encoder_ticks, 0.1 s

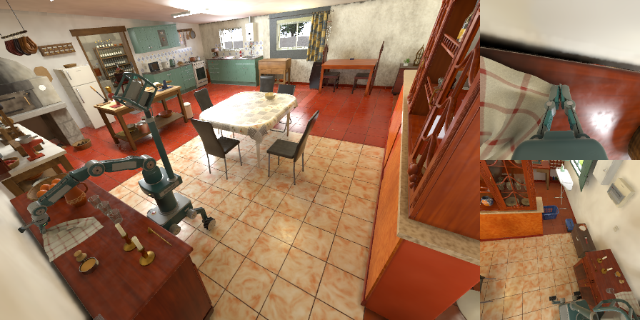R joints 3 59 49 -15 54 -13, 764 -83 37, 31 -23 -92, 23 -92 31, 2. Base. Camera 614 1484 1000, -64 -53 -56, -58 81 -10
2083,2715,2604,1874,2666,1905,2,0,0,2048

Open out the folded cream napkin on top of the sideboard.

2085,2715,2607,1871,2663,1923,0,0,0,2048
